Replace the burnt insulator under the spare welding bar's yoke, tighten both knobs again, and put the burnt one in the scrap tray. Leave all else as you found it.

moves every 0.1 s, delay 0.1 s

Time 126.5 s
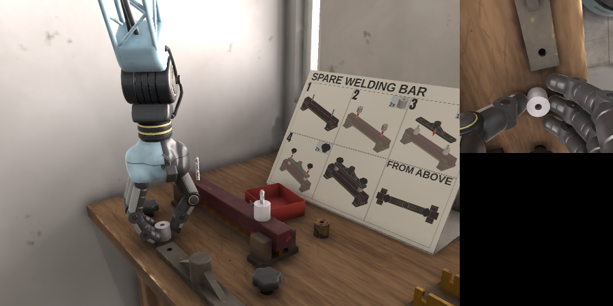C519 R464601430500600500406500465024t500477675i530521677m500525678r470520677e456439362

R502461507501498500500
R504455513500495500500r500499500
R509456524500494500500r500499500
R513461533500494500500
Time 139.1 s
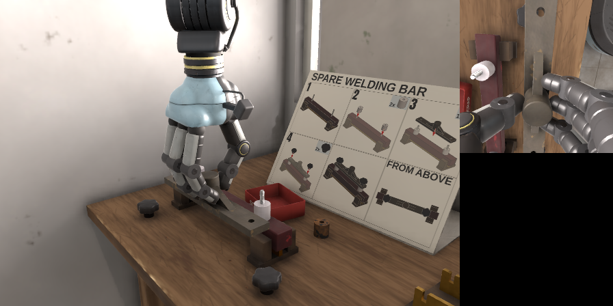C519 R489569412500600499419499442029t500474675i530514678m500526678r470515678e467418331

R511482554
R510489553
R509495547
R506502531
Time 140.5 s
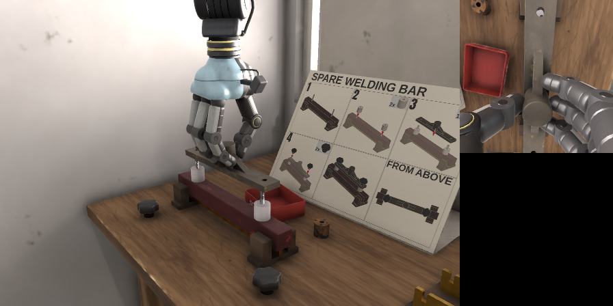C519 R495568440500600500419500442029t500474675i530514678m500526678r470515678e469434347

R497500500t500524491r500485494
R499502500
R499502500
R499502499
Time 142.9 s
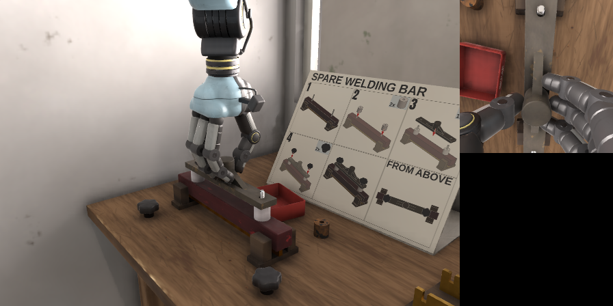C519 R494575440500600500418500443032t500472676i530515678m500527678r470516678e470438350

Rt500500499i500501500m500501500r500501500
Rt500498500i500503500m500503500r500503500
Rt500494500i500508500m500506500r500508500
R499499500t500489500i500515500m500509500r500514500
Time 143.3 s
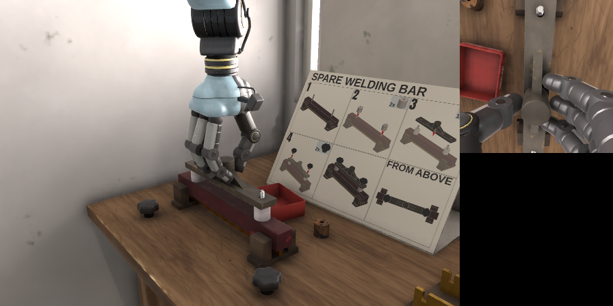C519 R494575440501600500418500443034t500470675i530517678m500528678r470517678e470438350

R500488500t500487500i500518500m500511500r500518500
R500475500t500492500m500507500
R498468500500501500500t500497500m500503500
R493470501500503500500t500501500m500499500
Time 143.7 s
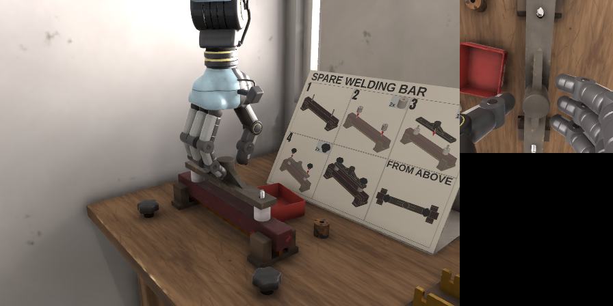C519 R494570440501600500418501443056t500459676i530534678m500539678r470534678e469435348

R480479506500507500500t500502500m500498500
R466489511500511500500t500502500m500498500
R455499514500515500500m500498500
R451506515500519501500
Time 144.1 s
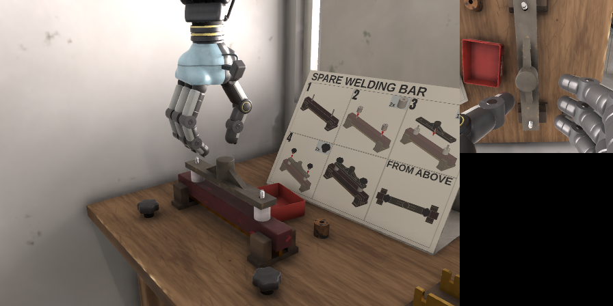C519 R484561443501600500412501453054t500460676i530536678m500538678r470537678e460428350

R450511514500520500500
R450514514500520500500
R453521514499519500500
R459527513500518500500
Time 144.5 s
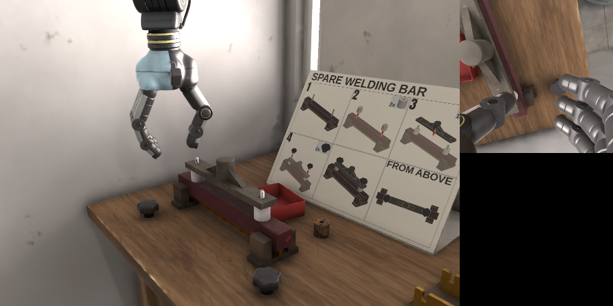C519 R463566450501600500402501481053t500461676i530536678m500537678r470537678e448429359

R472530509500515500500
R484527504500510500500
R494517501500505500500
R498507500
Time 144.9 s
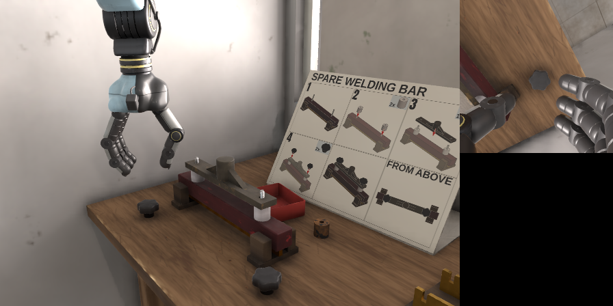C519 R453578453501600499400501500053t500461676i530536678m500537678r470537678e443434366

hold
hold
R500509500501501501500
R499520500501503501500
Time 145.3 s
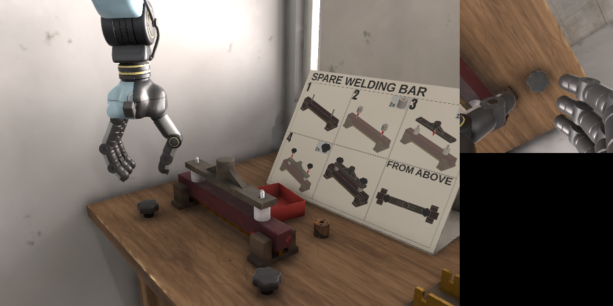C519 R452579453501600500400501500053t500461676i530536678m500537678r470537678e443435366

R499533501500504501500
R498538503500504500500
R498535502
R498526500
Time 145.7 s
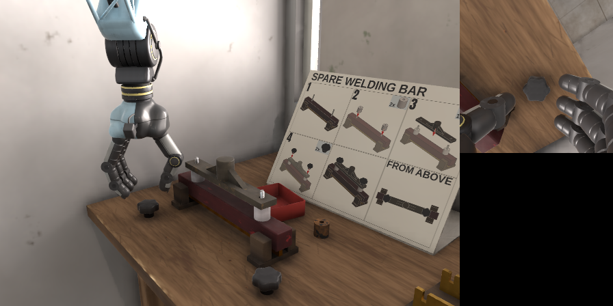C519 R452593454500600500400500506053t500461676i530536678m500537678r470537678e444444372

R499517499
R499512500
R500506500
hold
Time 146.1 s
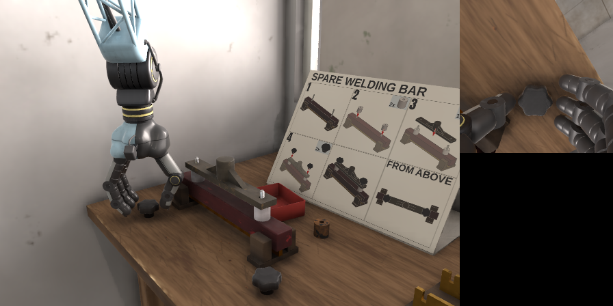C519 R451600454500600500400500506053t500461676i530536678m500537678r470537678e444447374

hold
R500500500
Rt500501500i500498500m500498500r500498500
Rt500505500i500495500m500495500r500494500
R500500501500499500500t500508500i500491500m500492500r500491500
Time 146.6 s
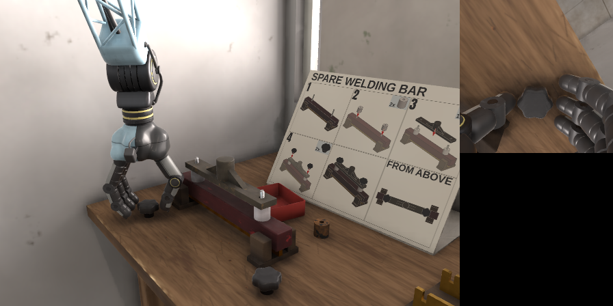C519 R451600454500600500400500506050t500461676i530535678m500535678r470535678e444447374

R501500501500498500500t500511500i500495500m500495500r500495500
R502500500t500505500i500495500m500495500r500495500
R501500500500499500500t500505500i500496500m500495500r500496500
Rt500501500i500499500m500499500r500499500
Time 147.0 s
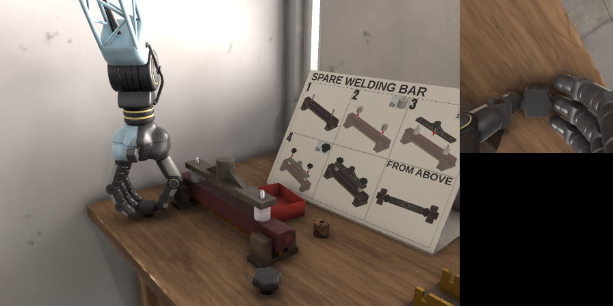C519 R452600454500600500400500504037t500469676i530529678m500530678r470529678e444447374

Rt500504499i500499499m500498499r500499499
Rt500507498i500498499m500497499r500498499
hold
R500498500i500497500m500494499r500497500
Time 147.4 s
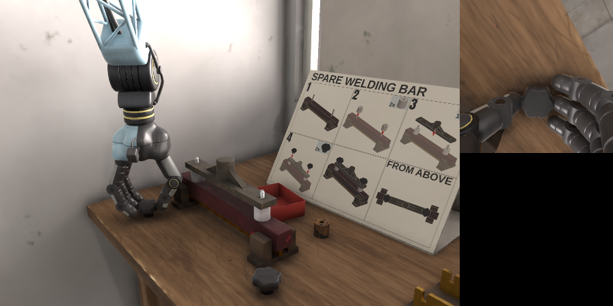C519 R452600454500600500400500503036t500471675i530526677m500530678r470526677e444448374

R500488500t500506499m500493499
R501476500m500492498r500498500
R504464501500498500500i500498500r500498500
R509458504500497500500m500491498
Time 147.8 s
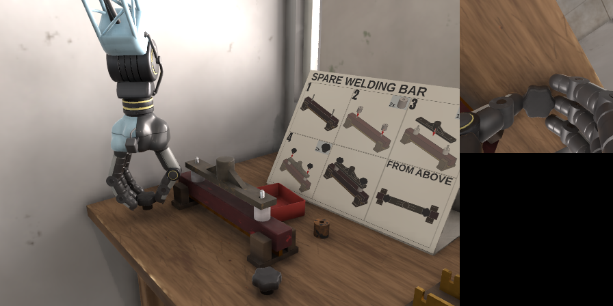C519 R452593454500600500400500503035t500472675i530524677m500531679r470524677e444444372

R517458507500496500500t500506499r500498500
R524462510500496500500i500499500m500490498
R531468513500496500500
R535473515500496500500m500492499
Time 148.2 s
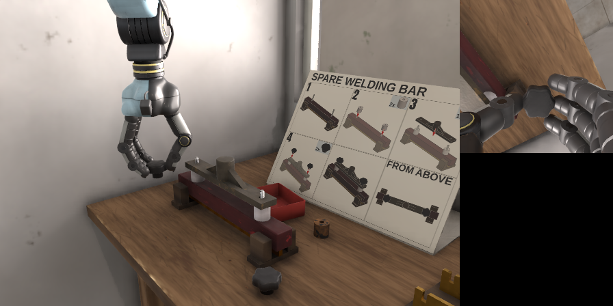C519 R462575458500600501400500496035t500472676i530522677m500530679r470522677e448437365

R538481514500497500500t500504499
R536488511500497500500t500503499i500501500m500493498r500501500
R529494508t500502499m500493498r500502500
R519497505500499500500t500501499i500502500m500494498
